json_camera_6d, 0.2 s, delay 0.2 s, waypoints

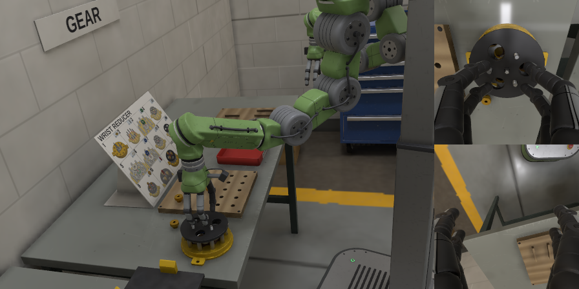R 441 -296 1860, 14 89 44, -54 44 -72, 126, tips 18 -74 147, 18 74 147, -18 74 147, -18 -74 147. L -41 190 1166, 14 89 44, -29 46 -84, 45, tips 18 31 150, 18 -30 150, -18 -30 150, -18 30 150. Base. Camera 761, -14 -89 -44
{"right": {"position": [0.441, -0.296, 1.860], "rotation": [0.833, 0.137, -0.536, -0.536, 0.440, -0.721], "gripper": 0.126, "thumb": [0.018, -0.074, 0.147], "index": [0.018, 0.074, 0.147], "middle": [-0.018, 0.074, 0.147], "ring": [-0.018, -0.074, 0.147]}, "left": {"position": [-0.041, 0.190, 1.166], "rotation": [0.948, 0.014, -0.319, -0.289, 0.462, -0.839], "gripper": 0.045, "thumb": [0.018, 0.031, 0.150], "index": [0.018, -0.030, 0.150], "middle": [-0.018, -0.030, 0.150], "ring": [-0.018, 0.030, 0.150]}, "base": [0.000, 0.000, 0.000]}

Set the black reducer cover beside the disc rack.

{"right": {"position": [0.442, -0.296, 1.860], "rotation": [0.833, 0.138, -0.535, -0.536, 0.439, -0.721], "gripper": 0.126, "thumb": [0.018, -0.074, 0.147], "index": [0.018, 0.074, 0.147], "middle": [-0.018, 0.074, 0.147], "ring": [-0.018, -0.074, 0.147]}, "left": {"position": [-0.041, 0.190, 1.167], "rotation": [0.948, 0.014, -0.319, -0.289, 0.461, -0.839], "gripper": 0.126, "thumb": [0.018, 0.100, 0.128], "index": [0.018, -0.102, 0.128], "middle": [-0.018, -0.103, 0.128], "ring": [-0.018, 0.102, 0.128]}, "base": [0.000, 0.000, 0.000]}
